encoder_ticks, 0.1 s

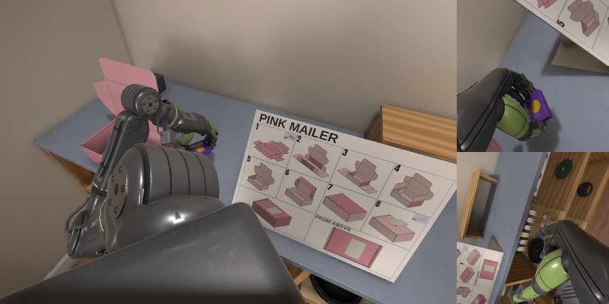R joints -40 44 37 116 113 -60 43, 315 -315 131, 11 99 -12, 83 -16 -53, 72, tips 15 -12 123, 15 106 123, 6 44 75, -10 41 66, -21 39 59. L joints -36 19 83 133 74 -97 -26, 147 493 123, 2 4 -100, -100 -6 -2, 49, tips 15 -15 124, 21 -79 125, 4 -80 125, -12 -79 122, -28 -75 109. Torso joints 351. Base. Head 66 48. Camera 49 72 579, 27 61 -74, 91 -41 0
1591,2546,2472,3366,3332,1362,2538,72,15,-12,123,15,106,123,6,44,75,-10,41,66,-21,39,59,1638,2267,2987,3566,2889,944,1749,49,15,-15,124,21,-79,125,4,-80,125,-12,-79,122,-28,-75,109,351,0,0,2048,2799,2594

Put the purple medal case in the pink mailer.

1591,2546,2471,3366,3332,1362,2538,72,15,-12,123,16,105,124,6,44,75,-10,41,65,-21,39,59,1562,2209,3088,3577,2932,966,1747,34,17,-47,116,21,-62,122,4,-69,123,-12,-75,122,-28,-75,109,351,0,0,2048,2799,2594
